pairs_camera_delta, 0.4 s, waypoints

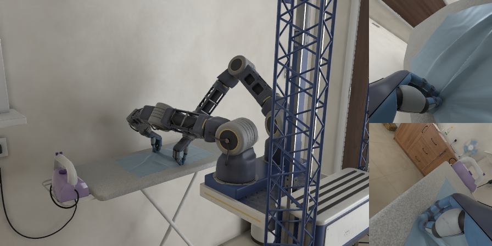R -14 187 1688, 1 97 25, -78 16 -60, 0, tips 13 35 104, 18 51 104, 3 42 105, -11 43 102. L -149 143 1855, 0 97 26, -78 16 -60, 0, tips 14 -35 105, 18 -47 105, 3 -42 106, -10 -39 103. Camera 1498, 0 -97 -25

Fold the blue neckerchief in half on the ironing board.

R: position x=+0 y=-6 z=-2 rotation rx=-0.1 ry=+0.0 rz=+0.0 thumb thumb_x=+0 thumb_y=+11 thumb_z=-5 index index_x=+0 index_y=-1 index_z=+0 middle middle_x=+1 middle_y=-4 middle_z=-2 ring ring_x=+0 ring_y=-1 ring_z=+0 | L: position x=+0 y=-6 z=-2 rotation rx=-0.2 ry=+0.0 rz=+0.0 thumb thumb_x=+1 thumb_y=-12 thumb_z=-5 index index_x=+0 index_y=+6 index_z=-2 middle middle_x=+1 middle_y=+5 middle_z=-3 ring ring_x=+0 ring_y=+0 ring_z=+0
